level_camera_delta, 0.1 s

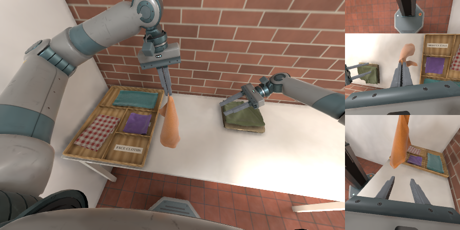R 277 491 454, -81 58 -8, -10 0 99, 56. L -17 325 392, 17 98 -5, -99 17 -4, 3. Base. Head 8 50. Camera 1581, 0 77 64, 100 0 0

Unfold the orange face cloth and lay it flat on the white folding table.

R494495507500495497500 L505499490507522504497 B500500500
